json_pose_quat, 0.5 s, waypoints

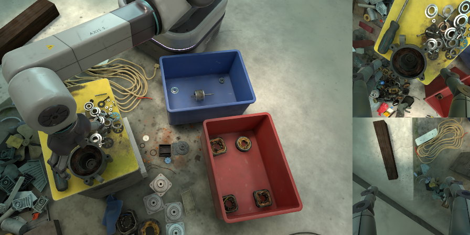R 690 -394 652, 0 0 -100, 0 100 0, 126, tips 0 -75 146, 12 74 147, -12 74 147. L 850 338 483, 9 1 -100, -100 -1 -9, 114, tips 0 66 145, 12 -65 146, -12 -65 146. Camera 851 593 1037, -36 -21 -91, -59 81 4
{"right": {"position": [0.690, -0.394, 0.652], "rotation": [0.000, 0.000, -1.000, 0.000], "gripper": 0.126, "thumb": [0.000, -0.075, 0.146], "index": [0.012, 0.074, 0.147], "middle": [-0.012, 0.074, 0.147]}, "left": {"position": [0.850, 0.338, 0.483], "rotation": [0.035, -0.712, 0.701, -0.031], "gripper": 0.114, "thumb": [0.000, 0.066, 0.145], "index": [0.012, -0.065, 0.146], "middle": [-0.012, -0.065, 0.146]}}

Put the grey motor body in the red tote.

{"right": {"position": [0.692, -0.394, 0.651], "rotation": [0.002, 0.001, -1.000, 0.000]}, "left": {"position": [0.862, 0.341, 0.423], "rotation": [0.027, -0.715, 0.698, -0.020], "gripper": 0.115}}
